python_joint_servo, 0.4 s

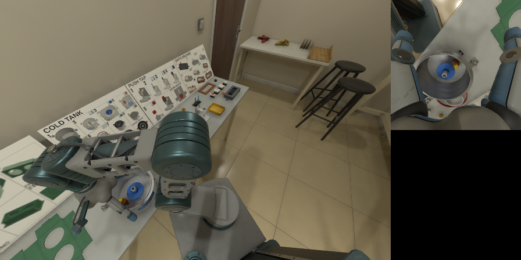R joints -57 -9 -18 130 0 68 36, 246 351 151, 0 0 -100, 87 50 0, 160, tips 0 -115 145, 121 0 140, 0 111 148, -121 0 140. Torso joints 562. Base. Camera 9 130 679, 58 -28 -77, -43 -90 0
arm.servo_j([-0.989, -0.158, -0.316, 2.264, -0.003, 1.194, 0.627])
arm.gripper.move(0.160)
arm.move_thumb(0.000, -0.115, 0.145)
arm.move_index(0.121, 0.000, 0.140)
arm.move_middle(0.000, 0.111, 0.148)
arm.move_ring(-0.121, 0.000, 0.140)
torso.move(0.562)
base.move(0.000, 0.000, 0.000)

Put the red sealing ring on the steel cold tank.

arm.servo_j([-0.955, -0.156, -0.311, 2.258, -0.005, 1.194, 0.589])
arm.move_thumb(0.000, -0.109, 0.148)
arm.move_index(0.109, 0.000, 0.148)
arm.move_middle(0.000, 0.108, 0.148)
arm.move_ring(-0.109, 0.000, 0.148)
